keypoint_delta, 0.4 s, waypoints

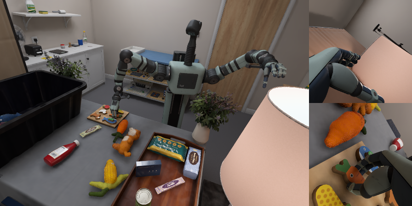R -226 729 997, 0 100 0, -16 0 -99, 25, tips 13 20 104, 20 59 105, 6 57 105, -8 36 47. L 520 220 637, -26 66 -71, 22 75 62, 81, tips 13 10 103, 18 -89 104, 3 -89 105, -11 -90 102. Base. Camera 758, 5 51 86, 100 -9 0

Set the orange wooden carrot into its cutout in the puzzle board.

R500500500500500504499500496t500499500i500500499m501500500r500500500 L500500500 B500500500
